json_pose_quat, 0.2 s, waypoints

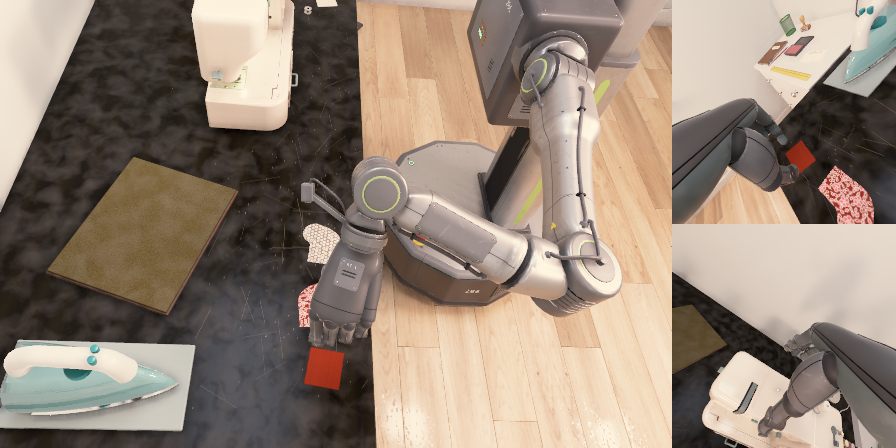R 695 140 438, 0 0 -100, 100 0 0, 114, tips 18 -13 147, 25 124 148, 5 125 149, -15 125 145, -33 123 122. L 518 729 111, 0 -1 -100, -31 -95 1, 23, tips 18 -27 148, 18 -84 149, 7 -52 88, -12 -48 79, -26 -47 71. Camera 575 1075 874, -8 -57 -82, -100 0 9
{"right": {"position": [0.695, 0.140, 0.438], "rotation": [0.000, -0.707, -0.707, 0.001], "gripper": 0.114, "thumb": [0.018, -0.013, 0.147], "index": [0.025, 0.124, 0.148], "middle": [0.005, 0.125, 0.149], "ring": [-0.015, 0.125, 0.145], "little": [-0.033, 0.123, 0.122]}, "left": {"position": [0.518, 0.729, 0.111], "rotation": [0.004, 0.987, -0.159, 0.000], "gripper": 0.023, "thumb": [0.018, -0.027, 0.148], "index": [0.018, -0.084, 0.149], "middle": [0.007, -0.052, 0.088], "ring": [-0.012, -0.048, 0.079], "little": [-0.026, -0.047, 0.071]}}

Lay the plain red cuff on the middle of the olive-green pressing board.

{"right": {"position": [0.696, 0.140, 0.438]}, "left": {"position": [0.518, 0.764, 0.090], "rotation": [-0.002, 0.996, -0.090, 0.000], "index": [0.018, -0.085, 0.149], "little": [-0.025, -0.047, 0.071]}}
